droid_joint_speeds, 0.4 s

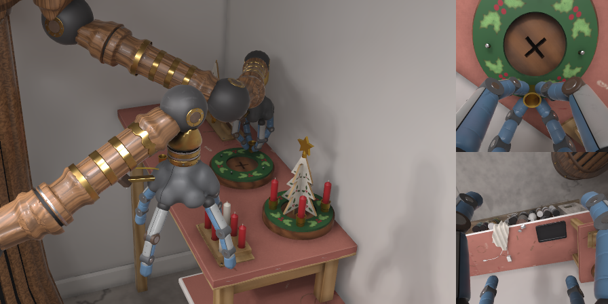R joints 23 73 -66 98 75 -116 -22, 677 -41 343, 0 0 -100, 0 100 0, 195, tips 0 -110 179, 109 0 179, 0 109 179, -109 0 179. L joints 14 71 102 100 -69 -82 -61, 332 761 67, 0 0 -100, -55 -84 0, 22, tips 0 21 178, 20 1 178, 0 -21 178, -21 0 177. Torso joints 457. Base. Camera 1312 -848 1147, -48 72 -51, 82 57 3

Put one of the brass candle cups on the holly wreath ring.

[0.00, 0.00, 0.00, 0.00, 0.00, 0.00, 0.00, 0.00, 0.000, 0.000, 0.000, 0.000, 0.000, 0.000, 0.000, 0.000, 0.000, 0.000, 0.000, 0.000, 0.00, -0.03, 0.02, -0.03, 0.03, 0.02, 0.01, 0.96, 0.000, 0.000, 0.000, 0.000, 0.000, 0.000, 0.000, 0.000, 0.000, 0.000, 0.000, 0.000, 0.000, 0.000, 0.000, 0.000]
